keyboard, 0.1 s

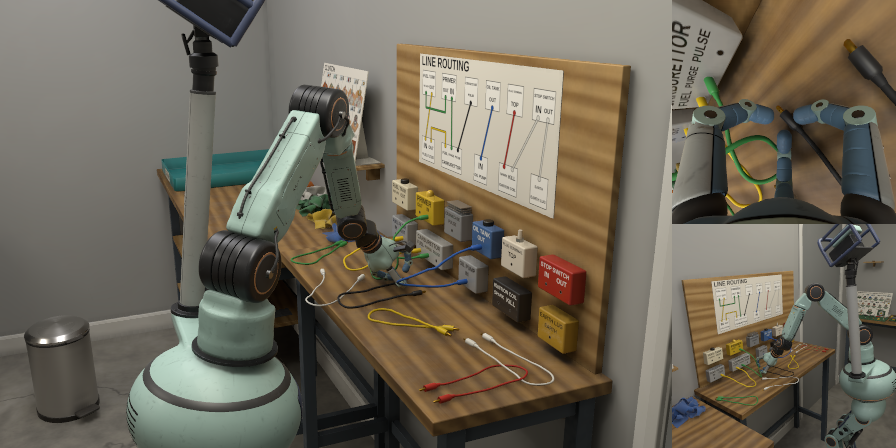R 158 697 1763, 53 76 38, -61 65 -44, 25, tips 0 -21 133, 18 10 132, -18 11 133. Base. Camera 714, -1 29 96, 100 2 0

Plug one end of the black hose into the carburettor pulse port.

> x1
